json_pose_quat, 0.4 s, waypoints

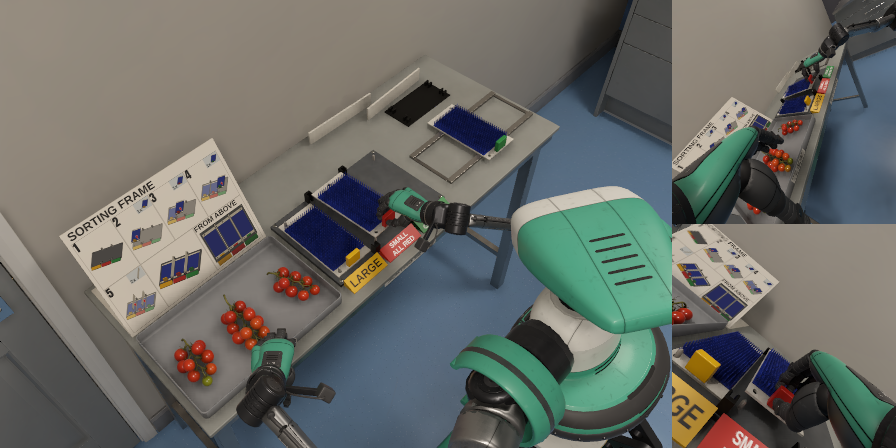R 573 -65 940, 49 6 -87, 86 12 49, 9, tips 16 35 123, 22 59 125, 4 59 124, -12 59 121, -28 56 109. L 382 419 1065, 12 -12 -98, -69 70 -17, 96, tips 15 12 123, 21 -106 124, 4 -106 125, -13 -107 122, -28 -104 102. Base. Camera -116 697 2189, 48 -41 -78, -70 -72 -5
{"right": {"position": [0.573, -0.065, 0.940], "rotation": [0.171, 0.637, 0.728, 0.189], "gripper": 0.009, "thumb": [0.016, 0.035, 0.123], "index": [0.022, 0.059, 0.125], "middle": [0.004, 0.059, 0.124], "ring": [-0.012, 0.059, 0.121], "little": [-0.028, 0.056, 0.109]}, "left": {"position": [0.382, 0.419, 1.065], "rotation": [0.032, -0.379, 0.921, -0.081], "gripper": 0.096, "thumb": [0.015, 0.012, 0.123], "index": [0.021, -0.106, 0.124], "middle": [0.004, -0.106, 0.125], "ring": [-0.013, -0.107, 0.122], "little": [-0.028, -0.104, 0.102]}, "base": [0.000, 0.000, 0.000]}

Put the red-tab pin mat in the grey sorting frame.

{"right": {"position": [0.571, -0.063, 0.929], "rotation": [0.191, 0.646, 0.714, 0.192], "gripper": 0.000, "thumb": [0.016, 0.055, 0.115], "index": [0.021, 0.043, 0.119], "middle": [0.004, 0.051, 0.121], "ring": [-0.012, 0.056, 0.120]}, "left": {"position": [0.382, 0.419, 1.066]}}
